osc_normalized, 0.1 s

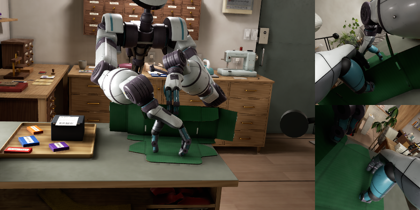R 986 -106 884, 2 2 -100, 40 92 2, 75, tips 20 10 154, 30 106 155, 6 105 154. L 833 -57 979, 22 -5 -97, -95 21 -22, 47, tips 22 -23 154, 29 -91 155, 6 -89 154. Base. Camera 2173 -511 1361, -93 28 -24, 27 96 6

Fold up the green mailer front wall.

[0.000, 0.000, 0.000, 0.000, 0.000, 0.000, -0.25, 0.000, 0.000, 0.000, 0.000, 0.000, 0.000, 0.000, 0.000, 0.000, 0.049, -0.013, -0.069, 0.019, 0.105, -0.003, 0.24, 0.000, 0.000, 0.000, 0.000, 0.000, 0.000, 0.000, 0.000, 0.000, 0.000, 0.000, 0.000]
